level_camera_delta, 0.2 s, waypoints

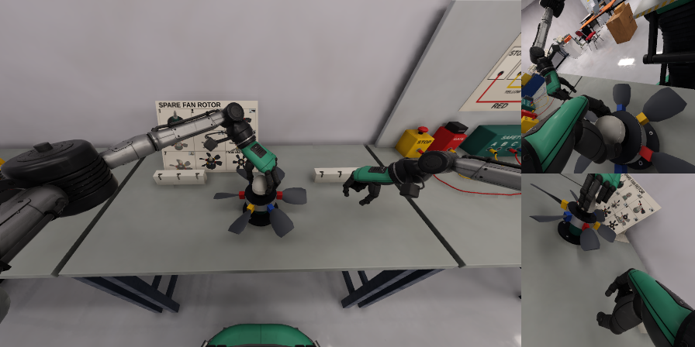R 300 434 350, 0 100 -1, -71 1 70, 20, tips 15 23 124, 16 71 126, 6 44 74, -10 40 66, -21 39 60. L 1 399 371, 1 100 0, -84 1 55, 46, tips 16 -15 125, 24 -76 126, 6 -76 126, -10 -43 56, -22 -42 51. Base. Head 0 39. Camera 536, 0 69 73, 100 0 0

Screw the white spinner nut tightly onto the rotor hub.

R500500500500501500501t500500499i500500499m500500500r500499499l500500500 L500500500500503501486t499481497i499508499m500508498r501501501l500500500 B500500500 E502500
